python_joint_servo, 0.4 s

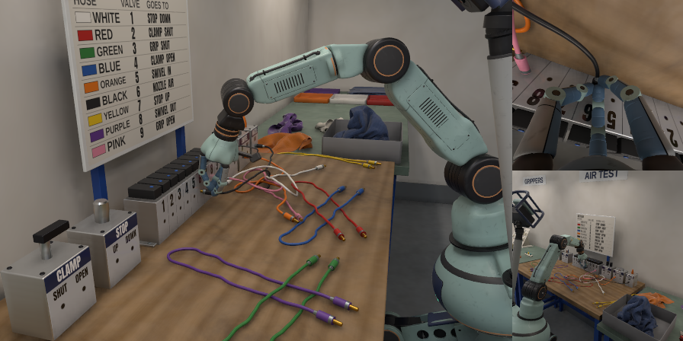R joints -20 23 73 -18 54 -52, 621 163 61, 35 -7 -94, 19 98 0, 11, tips 0 -14 145, 18 -1 150, 7 -3 142. Torso joints 73. Base. Camera 178 1203 461, 28 -91 -30, -96 -29 -1
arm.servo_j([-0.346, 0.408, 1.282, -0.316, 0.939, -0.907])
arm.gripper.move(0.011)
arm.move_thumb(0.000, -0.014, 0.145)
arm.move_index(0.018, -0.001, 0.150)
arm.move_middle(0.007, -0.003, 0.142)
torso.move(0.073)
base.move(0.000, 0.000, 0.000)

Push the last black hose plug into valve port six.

arm.servo_j([-0.346, 0.402, 1.300, -0.326, 0.921, -0.901])
arm.gripper.move(0.000)
arm.move_thumb(0.000, -0.012, 0.144)
arm.move_index(-0.005, -0.003, 0.141)
arm.move_middle(0.007, -0.004, 0.142)
